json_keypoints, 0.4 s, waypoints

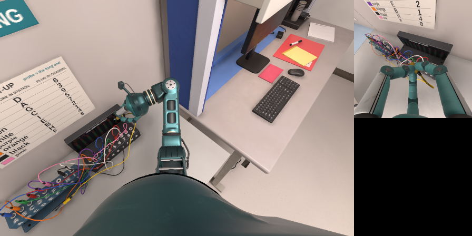R 531 138 1125, 12 75 -66, 52 -61 -60, 3, tips 0 -3 146, 11 7 151, -11 7 151. Base. Camera 100 -14 1689, 55 -11 -83, -20 -98 0
{"arm": {"points": [516.4, 48.4, 1204.2, 524.6, 145.0, 1132.5, 536.6, 130.8, 1118.5], "thumb": [0.0, -3.3, 146.3], "index": [11.4, 6.6, 151.0], "middle": [-11.5, 6.6, 151.0]}, "base": [0.0, 0.0, 0.000]}

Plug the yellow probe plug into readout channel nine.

{"arm": {"points": [536.7, 45.3, 1122.1, 575.5, 129.0, 1044.7, 591.2, 116.9, 1042.1], "thumb": [0.0, -2.6, 146.3], "index": [-5.7, 0.5, 141.8], "middle": [5.5, -0.3, 141.1]}}
